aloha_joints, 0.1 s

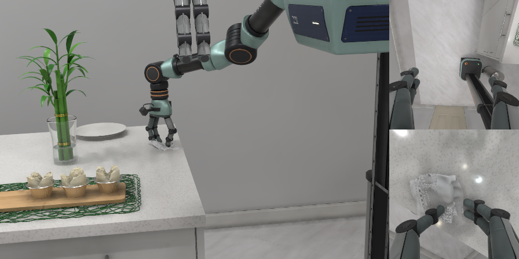R joints 18 47 45 47 -77 17, 409 -646 926, -1 2 -100, 64 -77 -2, 34, tips 0 -27 144, 12 25 145, -12 25 145. L joints -6 142 117 -43 63 -71, 410 362 1343, 0 0 -100, 0 -100 0, 126, tips 0 75 145, 12 -74 147, -12 -74 147. Torso joints 906. Camera 485 1097 1415, -10 -96 -25, -99 12 -4
[-0.108, 2.480, 2.051, -0.758, 1.095, -1.246, 1.00, 0.000, 0.075, 0.145, 0.012, -0.074, 0.147, -0.012, -0.074, 0.147, 0.315, 0.821, 0.783, 0.817, -1.344, 0.304, 0.27, 0.000, -0.027, 0.144, 0.012, 0.025, 0.145, -0.012, 0.025, 0.145, 0.906]

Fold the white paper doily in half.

[-0.111, 2.487, 2.049, -0.751, 1.092, -1.249, 1.00, 0.000, 0.075, 0.145, 0.012, -0.074, 0.147, -0.012, -0.074, 0.147, 0.386, 0.805, 0.689, 0.784, -1.341, 0.255, 0.22, 0.000, -0.023, 0.144, 0.012, 0.022, 0.145, -0.012, 0.022, 0.145, 0.906]
